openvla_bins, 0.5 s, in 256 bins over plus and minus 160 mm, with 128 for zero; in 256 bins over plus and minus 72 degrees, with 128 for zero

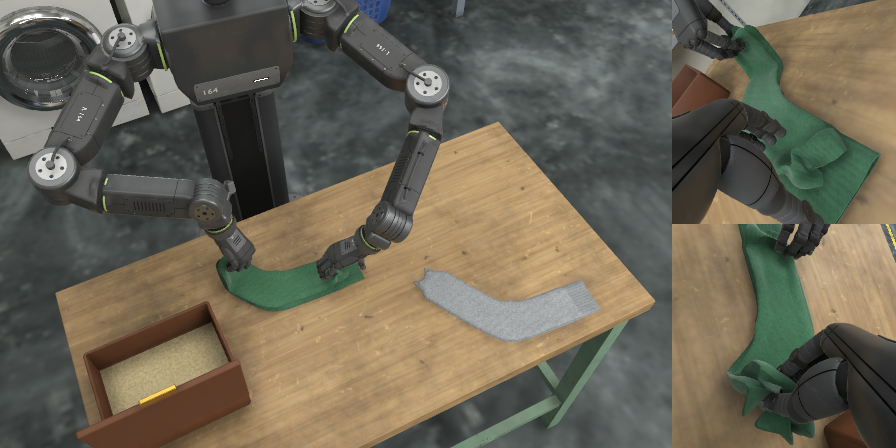R -221 73 1473, -30 39 87, 80 59 1, 3, tips 13 31 105, 18 46 106, 3 47 106, -11 41 102, -23 42 92. L 15 97 1499, 1 59 81, 100 -6 3, 77, tips 12 5 105, 18 -84 106, 4 -84 105, -11 -84 102, -23 -84 88. Base. Camera 1309, -3 -59 -81

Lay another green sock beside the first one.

141 135 125 133 121 133 2 128 127 128 128 128 128 128 128 128 128 128 128 128 128 128 128 128 128 128 128 128 242 128 128 128 128 128 128 128 128 128 128 128 128 128 128 128 128 128 128
